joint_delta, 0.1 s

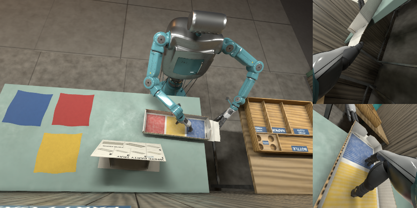R joints 52 11 -51 72 51 -59 -26, 552 -4 815, 8 -1 -100, 44 90 3, 96, tips 15 -10 123, 21 105 124, 3 100 125. L joints 35 69 -69 90 108 -8 -54, 454 366 744, 20 -3 -98, -78 61 -18, 28, tips 55 -104 74, 20 -140 101, 4 -154 102. Torso joints 306. Base. Camera 960 -376 2076, -42 11 -90, 0 99 13

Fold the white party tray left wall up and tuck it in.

R501491491471503493491498t502504501i500500500m503501502 L517497484501481495515503t500500500i510493491m500500500 B500500500
